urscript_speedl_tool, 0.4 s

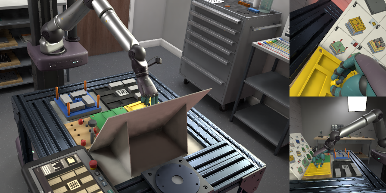R 89 745 1102, 0 100 0, 53 0 -85, 9, tips 15 35 124, 23 58 125, 6 60 125, -10 42 56, -22 42 51. Base. Camera 1643, 5 53 84, 100 -9 0

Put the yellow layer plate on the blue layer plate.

speedl(in_tool([0.000, 0.001, -0.030, 0.00, 0.00, 0.00]), a=5)
rq_move(255)
set_thumb([0.000, 0.000, 0.000])
set_index([0.000, 0.000, 0.000])
set_middle([0.000, 0.000, 0.000])
set_ring([0.000, 0.000, 0.000])
set_little([0.000, 0.000, 0.000])
set_base([0.000, 0.000, 0.000])
